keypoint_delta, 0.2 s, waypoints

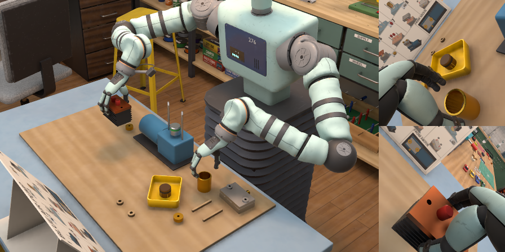R -225 802 1299, 0 100 0, -78 0 -62, 52, tips 13 6 105, 18 70 105, 3 71 105. L 53 885 1102, 0 100 1, 88 0 48, 56, tips 12 -5 105, 18 -74 106, 3 -73 105. Base. Camera 1767, 0 55 83, 100 -1 0

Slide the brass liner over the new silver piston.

R500498500489500491512500510t503539491i499475494m500486497 L500501501504500501496499496t500500500i500500500m500500500 B500500500
